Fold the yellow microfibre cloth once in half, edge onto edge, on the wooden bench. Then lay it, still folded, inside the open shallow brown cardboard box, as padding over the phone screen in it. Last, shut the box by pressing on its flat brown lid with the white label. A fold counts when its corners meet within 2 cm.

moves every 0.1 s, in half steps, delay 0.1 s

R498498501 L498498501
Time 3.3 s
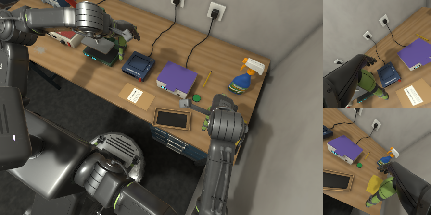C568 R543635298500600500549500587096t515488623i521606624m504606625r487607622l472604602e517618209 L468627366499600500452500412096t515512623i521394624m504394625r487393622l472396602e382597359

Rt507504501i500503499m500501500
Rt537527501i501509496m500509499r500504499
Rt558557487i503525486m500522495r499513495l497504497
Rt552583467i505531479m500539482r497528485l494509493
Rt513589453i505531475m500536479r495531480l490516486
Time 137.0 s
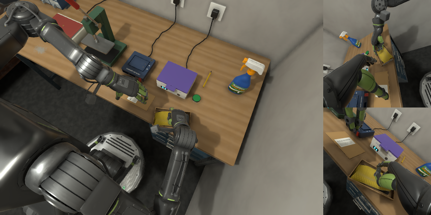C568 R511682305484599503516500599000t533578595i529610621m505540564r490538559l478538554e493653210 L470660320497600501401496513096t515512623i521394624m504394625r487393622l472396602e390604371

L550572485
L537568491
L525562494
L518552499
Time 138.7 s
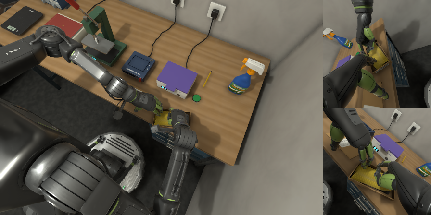C568 R510683305483598503516500599000t533578595i529610621m505540564r490538559l478538554e493653210 L482681316497600502401497515096t515512623i521394624m504394625r487393622l472396602e398616364

R505516496 L506514494
R505524496 L508518491e506530486
R503524497 L506518492e500538485
R501518498 L501514498e498532488
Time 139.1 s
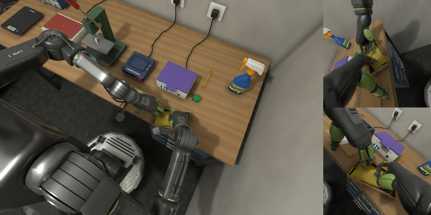C568 R512687304483598503516500599000t533578595i529610621m505540564r490538559l478538554e491654209 L484685315497600502401497516096t515512623i521394624m504394625r487393622l472396602e399621361

R498514499 L500512500e497524490
R496510499 L498508501e498516494
L498502499e501510496
Le499504498
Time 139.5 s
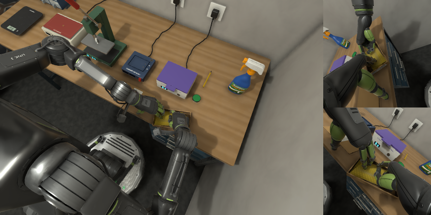C568 R512690304483598503516500599000t533578595i529610621m505540564r490538559l478538554e490654209 L484687315497600502401497516096t515512623i521394624m504394625r487393622l472396602e398624360

hold
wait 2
Ri500499500
L498500499
R500502500 L498504499e499512496
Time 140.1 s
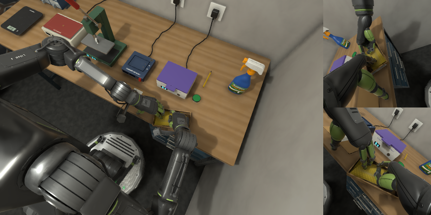C568 R512690304483598503516499599000t533578595i529610621m505540564r490538559l478538554e490654209 L484687315497600502401497516096t515512623i521394624m504394625r487393622l472396602e398625360

L498506499e496516495
R498500499
Ri499498501 L496504501
hold
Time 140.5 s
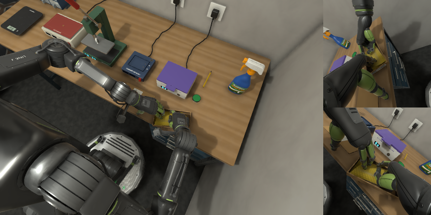C568 R512690304483598503516499599000t533578595i529611621m505540564r490538559l478538554e490654209 L484688315498600502401498516096t515512623i521394624m504393625r487393622l472396602e398627360

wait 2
R498502499
R498504499 L498502501
Ri499497502
Lm501501501
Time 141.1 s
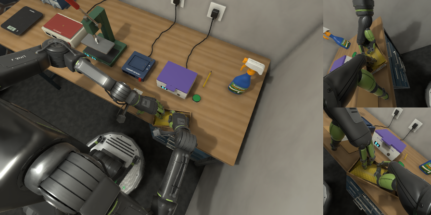C568 R512690304483598504516499599000t533578595i529611621m505540564r490538559l478538554e490654209 L484688315498600502401498516096t515512623i521394624m504393625r487393622l472396602e398627360

hold
R498504499i499498501
Ri499499500 L496502499
R499504498 L494502500501498502500
R501504498 L491502499m500501501
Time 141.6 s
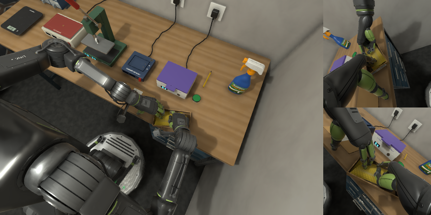C568 R512690304483598504516498599000t533578595i529611621m505540564r490538559l478538554e490654209 L484687315498600502401498516096t515512623i521394624m504393625r487393622l472396602e397627360

R503502497i499497501 L491502499499498502500
R504502499i498496501 L491502499499496502500
R504502499i498495502 L491502499
R505502496 L489502499501498502500
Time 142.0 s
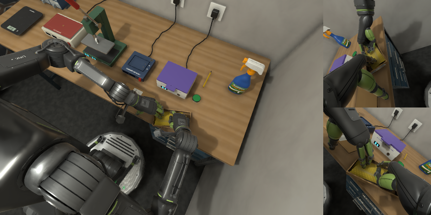C568 R513690304483598504516498599000t533578595i530611621m505540564r490538559l478538554e490654209 L483687314498600502401498513096t515512623i521394624m504391626r487393622l472396602e397627360

R505502496 L489502499501498502500m500504500
R505502496 L491502499501496502500m500505500
R505502496i496495502 L491502499
R505502496 L491502499501498502500m500505501
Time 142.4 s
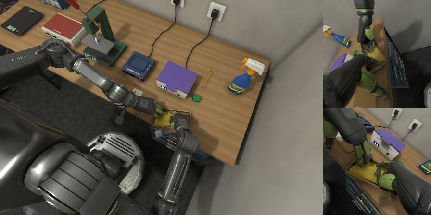C568 R513690303483598504515498599000t533578595i530610621m505540564r490538559l478538554e490654209 L482687314498600502401498512096t515512623i521394624m504392625r487393622l472396602e396628360

L492502500501498502500
Ri496496501
hold
Ri496496501 Lm500505501
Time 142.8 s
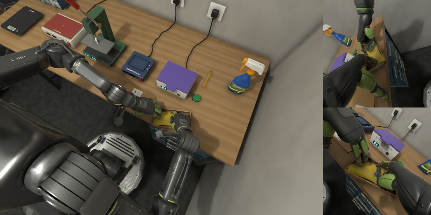C568 R514690303483598504515498599000t533578595i529610621m505540564r490538559l478538554e491654209 L481687314498600502401498510096t515512623i521394624m504393625r487393622l472396602e396628360

Ri496496501
hold
R503502497i496496502 L498500501m501506501
R506502498
R508502498
R508504498
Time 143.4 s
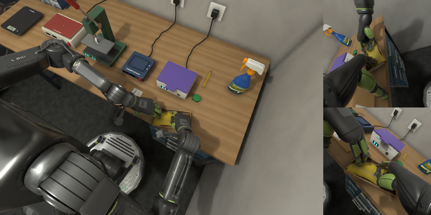C568 R514690303483598504515498599000t533578595i529609622m505540564r490538559l478538554e491654209 L481687314498600502401498510096t515512623i521394624m504394625r487393622l472396602e396628360

R508504498i496497501 Lm500504501
R507504496
R507504496
hold
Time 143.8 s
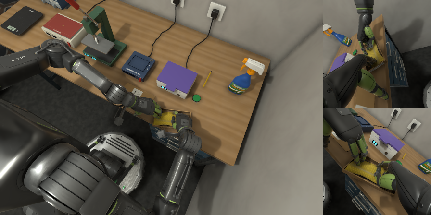C568 R516690303483598505515498599000t533578595i529610621m505540564r490538559l478538554e491653209 L481687314498600502401498510096t515512623i521394624m504394625r487393622l472396602e396628360

R504502499
Lm500503501
hold
Ri496497501
R501502498 L496498501
R501494498 L496486501m500504500
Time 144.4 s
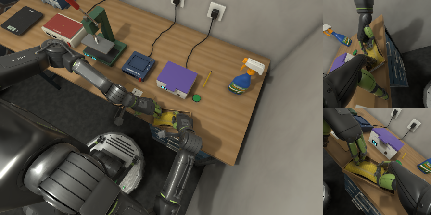C568 R516690303483598504515498599000t533578595i528609621m505540564r490538559l478538554e492653209 L481687314498600502401498510096t515512623i521394624m504394626r487393622l472396602e396628360

R501482498 L494470502
R503472497498500499500i499498501 L476456505m500499500
R511464495i502501500 L450450509500502500500m500497500
R527458485i503503499e519486500 L427452514500504500500m500496500
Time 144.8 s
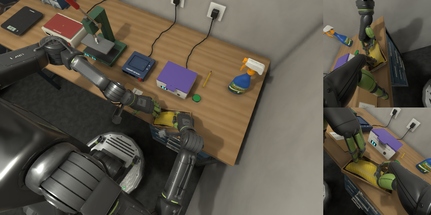C568 R517687302483598503515499599000t533578595i525607622m505540564r490538559l478538554e493652209 L479682314497600502401497510096t515512623i521394624m504397626r487393622l472396602e395625363

R544456478i503502499 L412458519500506500500
R544464478 L406460521
R533472484 L409460517501504502500
R518484490 L422468513499504502500
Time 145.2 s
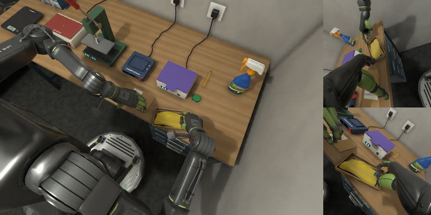C568 R526678298483599503515500599000t533578595i528609621m505540564r490538559l478538554e498647208 L459671319498600502401498513096t515512623i521394624m504394626r487393622l472396602e376618373

L441476512498504501500
L466486506
hold
L498498501501500502500
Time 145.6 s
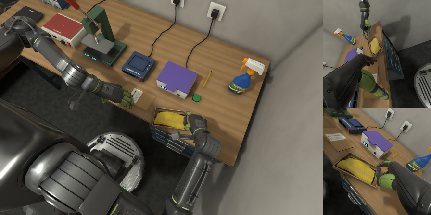C568 R528677297483599503515500599000t533578595i528609621m505540564r490538559l478538554e498647208 L449667321498600502401498516096t515512623i521394624m504394626r487393622l472396602e369615376

hold
hold
Rt499494508i499500501m500499505r500500501
Rt497473523i497499502m500499523r500495511l501497505
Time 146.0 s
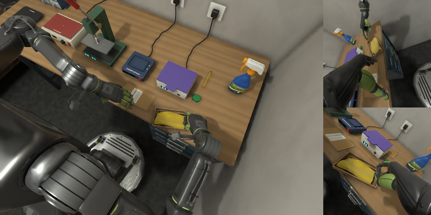C568 R528677297483599503515500599000t533578595i528609621m505540564r490538559l478538554e498647208 L449667321497600502401497516096t515512623i521394624m504394626r487393622l472396602e369615376

Rt490439531i494497502m499526553r499509546l501497527
Rt487427523i494496502m499559556r496540562l498520550
Rt486437508r498567550l491558546
Rt490461497m499539511l492564525
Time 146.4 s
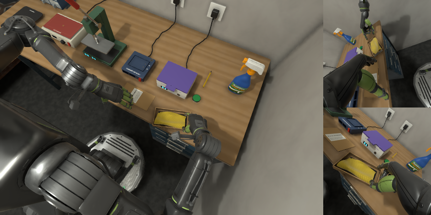C568 R528677297483599503515500599041t525527626i523607624m505559615r489542602l479534581e498647208 L449667321497600502401497516096t515512623i521394624m504394626r487393622l472396602e369615376

Rt494481495m500520499r500530502l497549500
Rr500516497l501518494
Rt499497499l501509495
Rm500503500
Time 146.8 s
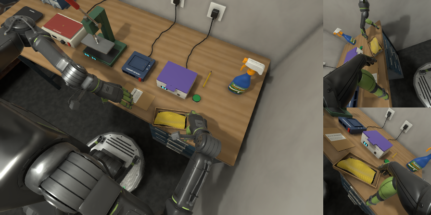C568 R528677297483599503515500599096t515488623i522606624m504605625r488603622l473599605e498647208 L449667321497600502401497516096t515512623i521394624m504394626r487393622l472396602e369615376

Rr500502500
Rl499504498 L498498499
R496498501
R483496514499504498500 L483504505504504499500
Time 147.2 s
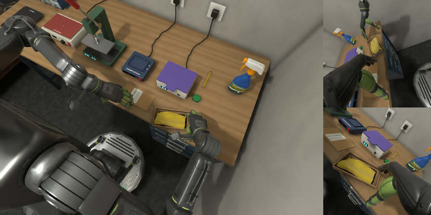C568 R528677297483599503515500599096t515488623i522606624m504607625r488607622l473602604e498647208 L449667321497600502401497516096t515512623i521394624m504394626r487393622l472396602e369615376

R466492531497506497500 L465510517505508496500
R446488550496510495500 L446516527507512496500
R431484563496512493500 L431520536511516495500
R424486567496514493500e505528557 L424522538511518495500
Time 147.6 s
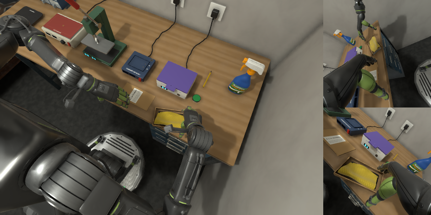C568 R521676304485599502520501598096t515488623i522606624m504607625r488607622l472604602e499648211 L443670324499600506402498521096t515512623i521394624m504393626r487393622l472396602e360615377

R424488567496514493500e498536570 L422524539511518495500
R424492565496514493500e494538577 L424524538511518495500
R421496564496512495500e488538583 L426522537511518495500
R420500560496510495500e478538584 L439518531511516495500
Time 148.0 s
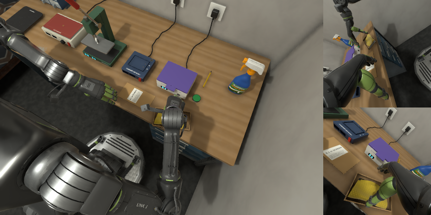C568 R505674318491600499530504595096t515488623i522606624m504607625r488607622l472604602e500655226 L426675333505599514406500534096t515512623i521394624m504393626r487393622l472396602e338612375

R418504559496510495500 L453514523508512498500e448474487
R416510555497508497500 L472508513504506499500e477476494
R418512552499508496500 Le491490499
R418512552499508496500 L499498498
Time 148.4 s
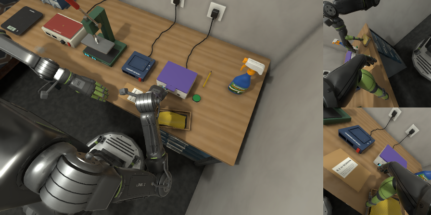C568 R485676333495600497538505592096t515488623i522606624m504607625r488607622l472604602e491665248 L416678339510598519409501542096t515512623i521394624m504393626r487393622l472396602e325607372

R418512552497508497500
R429510543497506497500
R445508532499504498500
R468504518 L499498498
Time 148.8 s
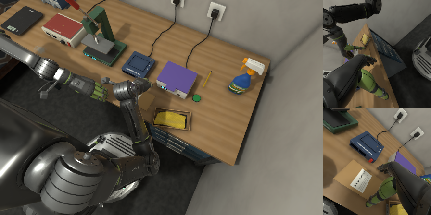C568 R469679343498600495544506590096t515488623i522606624m504607625r488607622l472604602e480668262 L416678339509598519409501542096t515512623i521394624m504393626r487393622l472396602e325607372

hold
R499498498500500500500
hold
hold
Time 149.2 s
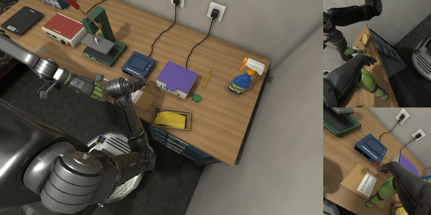C568 R466679345498600495544505590096t515488623i522606624m504607625r488607622l472604602e479668263 L416678339509598519409501542096t515512623i521394624m504393626r487393622l472396602e325607372

hold
R503500497
R505500494 L501500498
hold
L501498498
